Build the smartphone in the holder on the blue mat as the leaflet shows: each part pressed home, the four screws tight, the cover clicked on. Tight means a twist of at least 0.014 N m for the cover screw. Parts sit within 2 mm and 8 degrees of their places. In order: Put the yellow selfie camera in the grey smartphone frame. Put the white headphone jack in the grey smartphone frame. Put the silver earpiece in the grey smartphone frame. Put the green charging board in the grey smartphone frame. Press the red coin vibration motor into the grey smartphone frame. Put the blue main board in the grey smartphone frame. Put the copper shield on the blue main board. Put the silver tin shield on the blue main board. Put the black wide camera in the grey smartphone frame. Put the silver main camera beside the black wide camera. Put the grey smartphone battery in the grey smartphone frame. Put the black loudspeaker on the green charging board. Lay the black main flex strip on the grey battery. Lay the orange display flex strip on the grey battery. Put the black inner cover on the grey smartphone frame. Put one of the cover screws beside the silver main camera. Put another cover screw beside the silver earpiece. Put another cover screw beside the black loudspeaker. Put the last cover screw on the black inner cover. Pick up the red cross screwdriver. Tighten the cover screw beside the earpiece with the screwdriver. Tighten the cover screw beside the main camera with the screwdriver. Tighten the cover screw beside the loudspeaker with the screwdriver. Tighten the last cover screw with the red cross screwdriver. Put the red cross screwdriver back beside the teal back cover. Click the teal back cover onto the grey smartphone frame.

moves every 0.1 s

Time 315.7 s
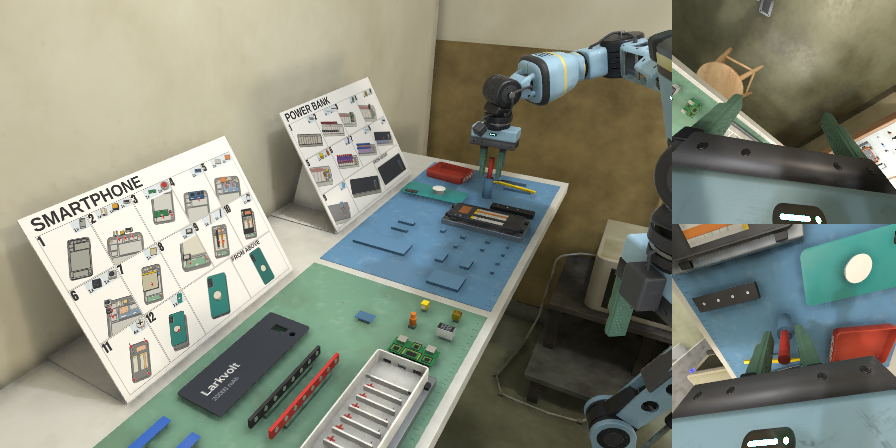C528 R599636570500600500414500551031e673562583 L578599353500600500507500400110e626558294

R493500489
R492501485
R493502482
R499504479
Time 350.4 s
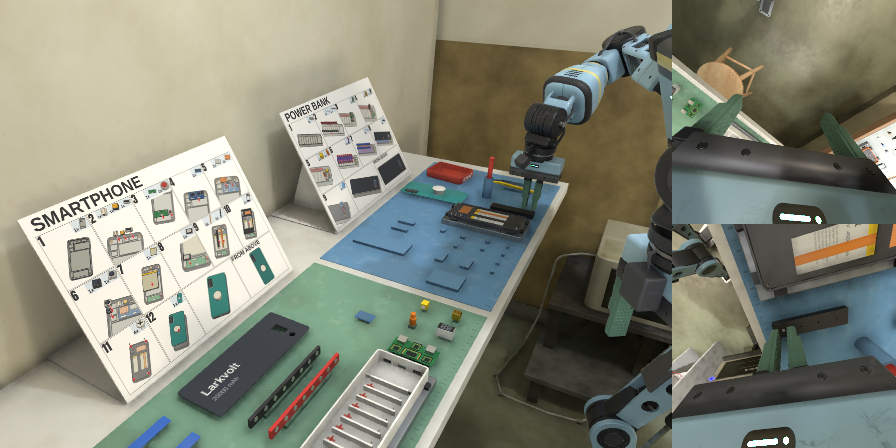C528 R617646543500600501415500552011e676561583 L578599353500600500507500400110e626558294

R500508500
hold
hold
hold
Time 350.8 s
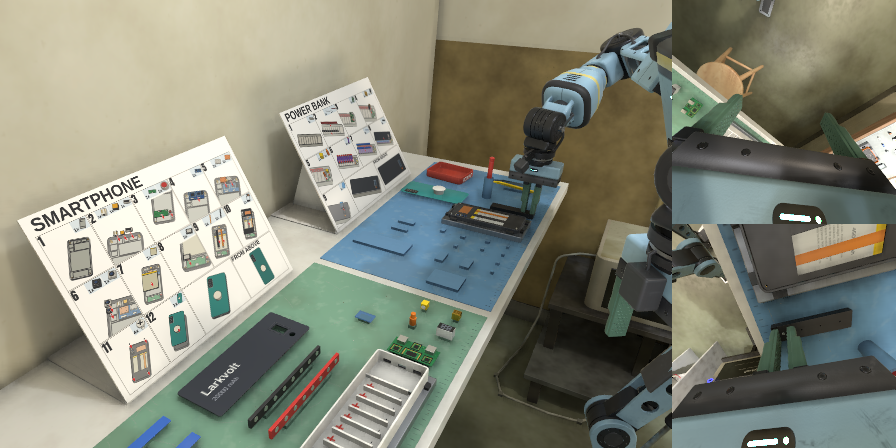C528 R617648543500600501415499552011e676562583 L578599353500600500507500400110e626558294

R500502500500500499490
hold
R500502500500500500500
hold
hold
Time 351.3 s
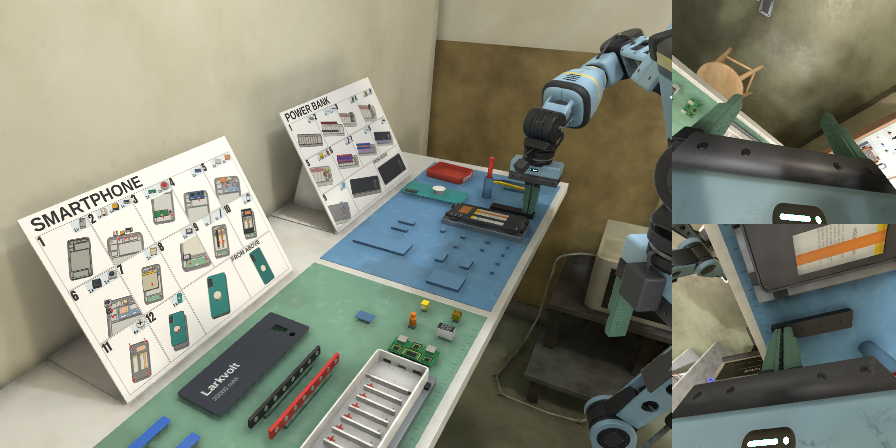C528 R617648543500600501415500552003e676562583 L578599353500600500507500400110e626558294

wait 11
R500501500
hold
R500500500
hold
R500499499
R500498499
R500498500
hold
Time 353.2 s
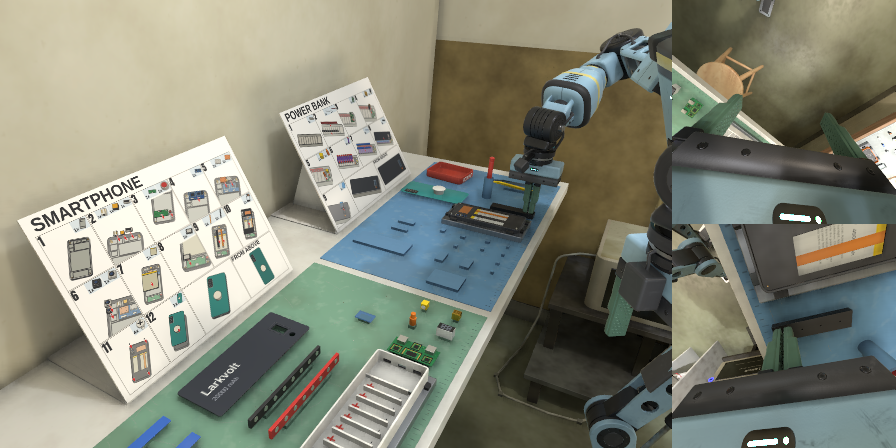C528 R617647543500600501415500552003e676562583 L578599353500600500507500400110e626558294

R500499500
R500499500
R500499500
R500499500
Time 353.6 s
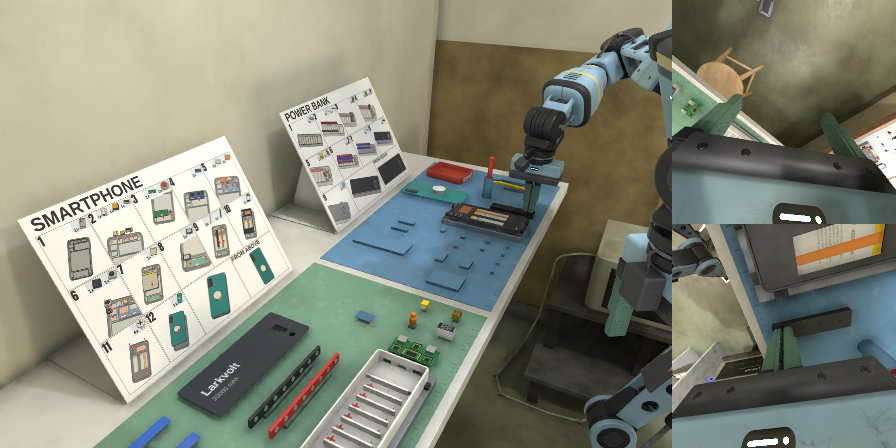C528 R617647543500600501415500552003e676562583 L578599353500600500507500400110e626558294

hold
hold
hold
R501499500
R501497500
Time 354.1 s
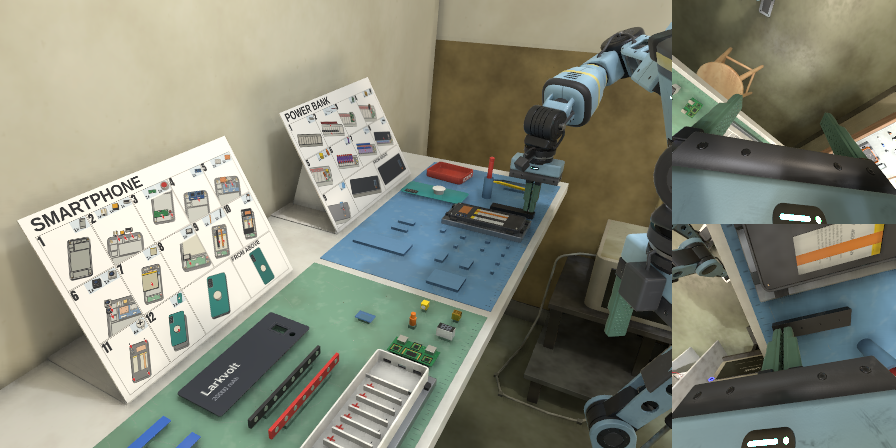C528 R618647543500600501415500552003e676561583 L578599353500600500507500400110e626558294

R500496500
R499495500
R498490498
R497487494
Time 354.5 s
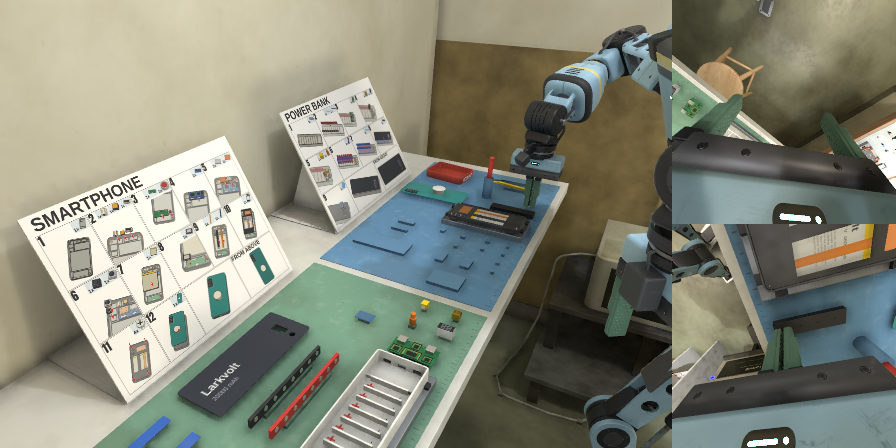C528 R617643542500600501415500552003e676560583 L578599353500600500507500400110e626558294

R493491487
R489496480
R487499477499499500500
R487500478
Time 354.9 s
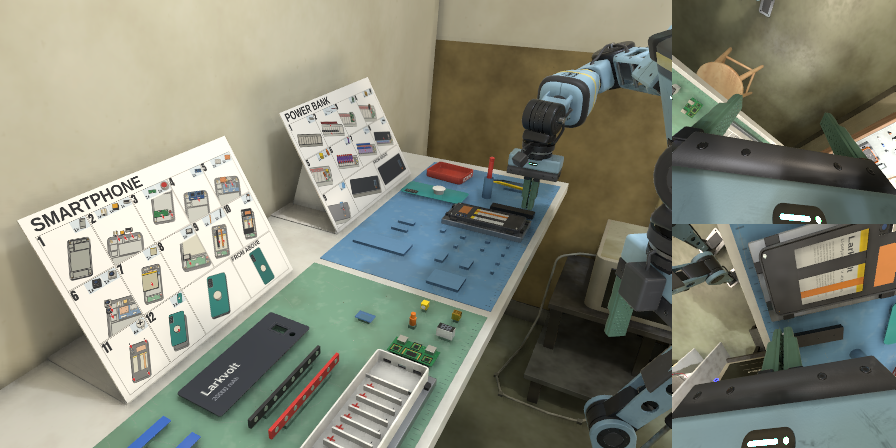C528 R612641534500600500414500551003e671569582 L578599353500600500507500400110e626558294

R490504482
R493507486
R496508493
R499506498
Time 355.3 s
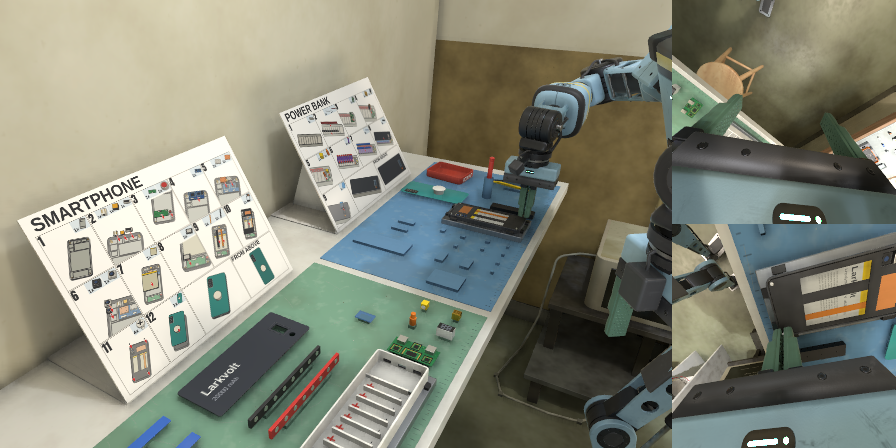C528 R610644529500600500414500551003e666578581 L578599353500600500507500400110e626558294

R500503500
hold
R500501500
hold
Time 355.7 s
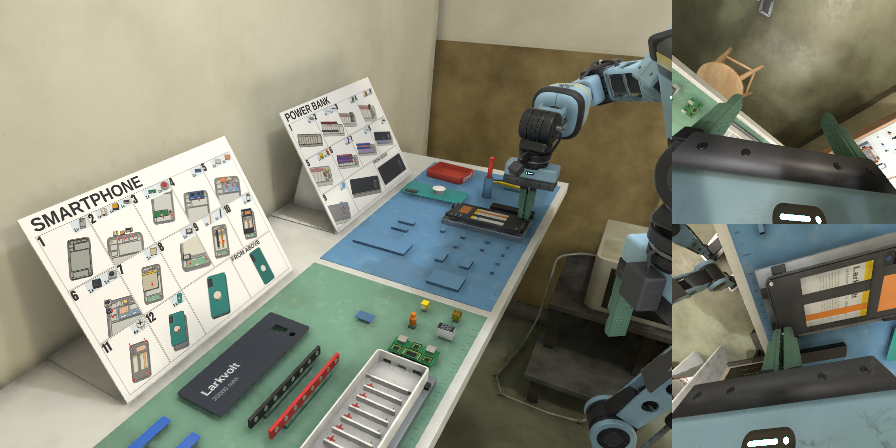C528 R610644529500600500414500551003e666578581 L578599353500600500507500400110e626558294

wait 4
R500501500
hold
hold
R500500500500500500515
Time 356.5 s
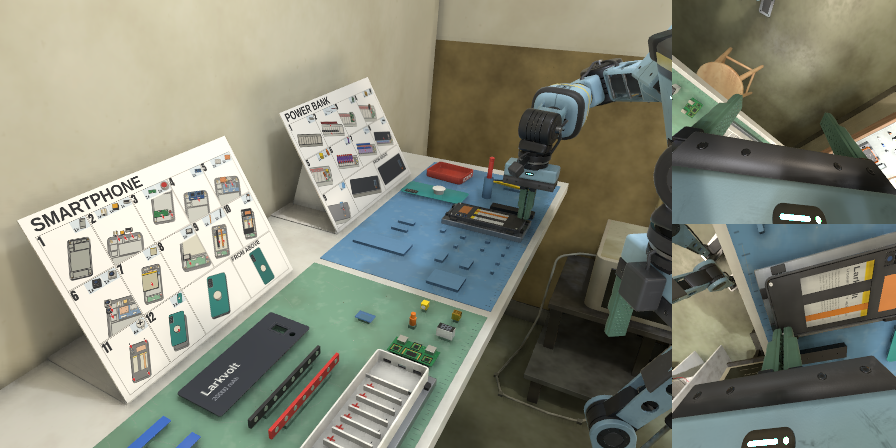C528 R610645529500600500414500551003e666578581 L578599353500600500507500400110e626558294

R500500500500500500508
hold
hold
hold
hold
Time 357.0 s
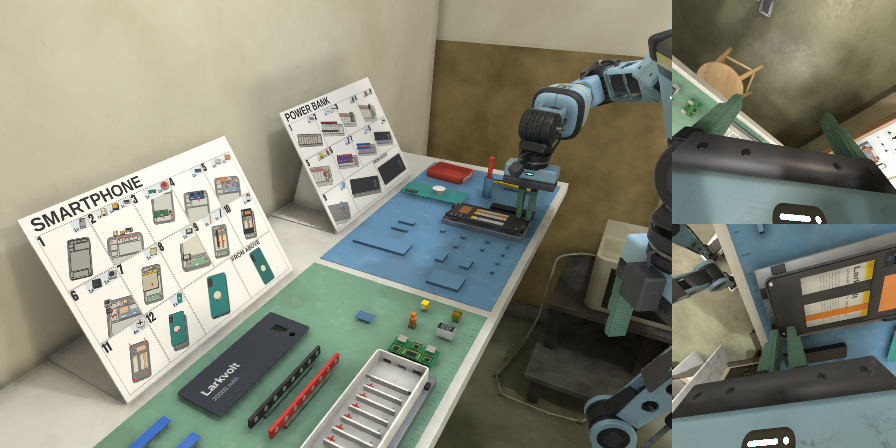C528 R610645529500600500414500551011e666578581 L578599353500600500507500400110e626558294

R500498500
R499496500
R499491500
R499487501500500500519
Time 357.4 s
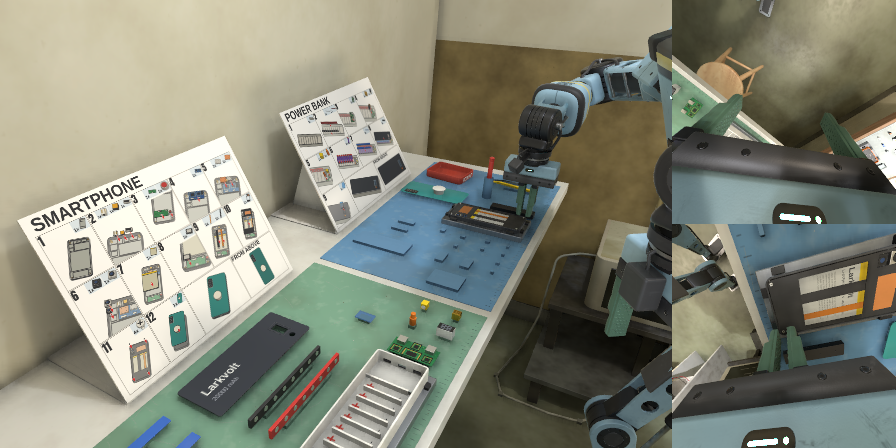C528 R609642529500600500414500551011e666578581 L578599353500600500507500400110e626558294

R495486506
R490487512
R486491518
R484495521
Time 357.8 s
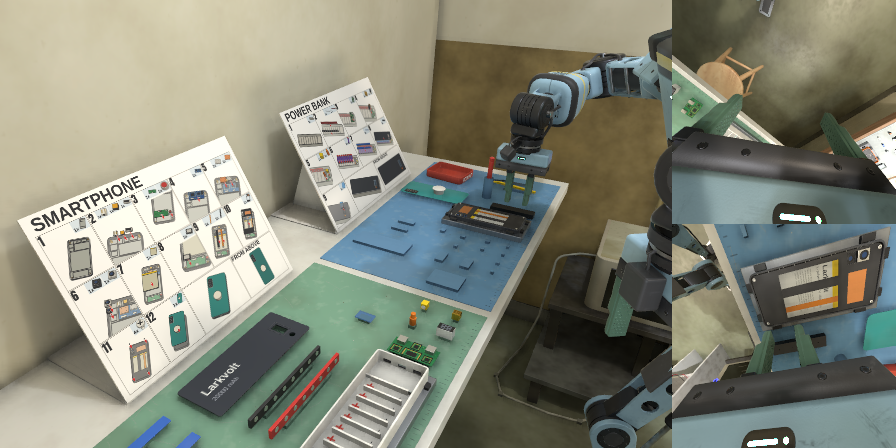C528 R605637535500600500414500551030e666575582 L578599353500600500507500400110e626558294

R483497522
R483497522
R483497521
R483497522e495498500
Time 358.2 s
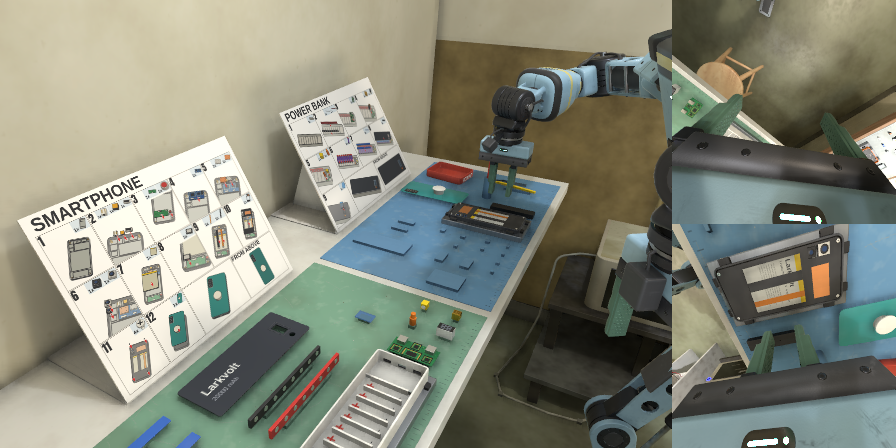C528 R597636544500600500414500551030e665574582 L578599353500600500507500400110e626558294

R483496522
R485496523
R490498525
R496500527
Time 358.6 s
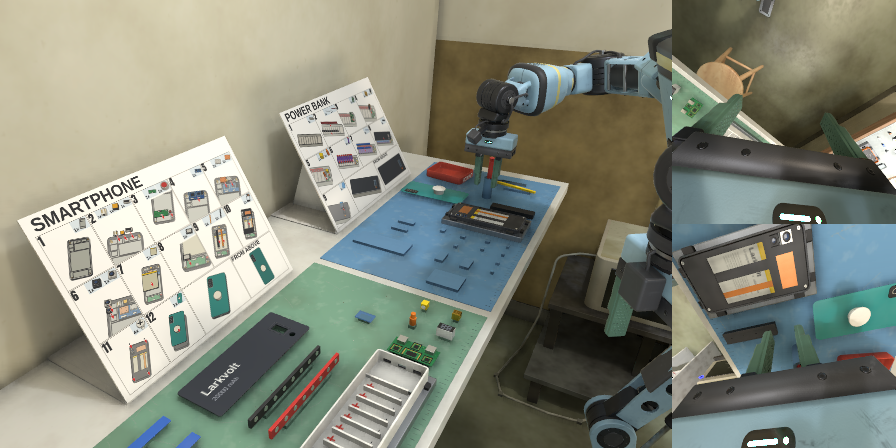C528 R592635555500600500414500551030e664573582 L578599353500600500507500400110e626558294

R503501527
R509501526
R513501524
R513501521
